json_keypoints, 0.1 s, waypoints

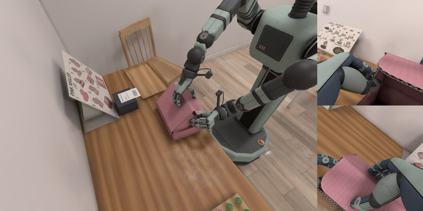R 605 24 968, -18 27 -95, 98 -3 -20, 66, tips 13 0 104, 17 78 105, 3 80 105, -11 79 102. L 616 102 920, 80 -54 -27, -60 -75 -26, 4, tips 14 -28 105, 18 -48 107, 3 -43 106, -11 -37 101. Base. Camera 900 433 1528, -23 -60 -76, -90 42 -6
{"right": {"points": [626.2, -7.9, 1081.7, 562.5, 25.8, 976.5, 646.9, 22.9, 959.7], "thumb": [12.8, 0.1, 104.2], "index": [17.5, 77.9, 105.5], "middle": [3.4, 79.8, 105.0], "ring": [-10.6, 79.0, 102.1]}, "left": {"points": [520.1, 167.2, 952.9, 608.3, 93.2, 917.0, 623.0, 111.6, 923.4], "thumb": [14.0, -28.4, 104.5], "index": [18.4, -47.7, 107.0], "middle": [3.2, -43.0, 106.0], "ring": [-10.6, -37.0, 101.1]}, "base": [0.0, 0.0, 0.000]}

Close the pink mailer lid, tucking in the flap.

{"right": {"points": [603.3, -12.0, 1077.3, 552.6, 23.9, 966.4, 635.5, 17.1, 957.9], "thumb": [12.7, 1.6, 104.2], "index": [17.4, 78.4, 105.4], "middle": [2.7, 77.1, 105.1], "ring": [-10.5, 77.7, 102.0]}, "left": {"points": [521.8, 170.0, 953.3, 608.7, 94.6, 916.8, 624.4, 113.8, 923.6], "thumb": [13.9, -27.2, 104.0], "index": [18.1, -49.4, 106.9], "middle": [3.2, -45.5, 105.9], "ring": [-10.6, -39.1, 101.1]}, "base": [-0.4, 0.3, 0.000]}
